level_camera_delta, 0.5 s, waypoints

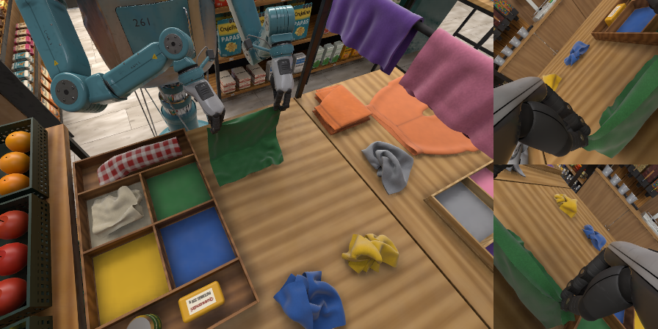R -70 486 430, 3 100 -5, 60 -6 -80, 0, tips 15 39 125, 22 47 125, 4 46 125. L 114 477 515, 2 100 -6, -25 6 97, 0, tips 12 -40 124, 21 -47 125, 5 -49 124. Base. Camera 1379, 3 85 53, 100 -4 0

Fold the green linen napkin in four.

R495507511501500501501t503528487i498483492m502492495 L495507511502500501500t507474489i498516492m500507496 B500500500
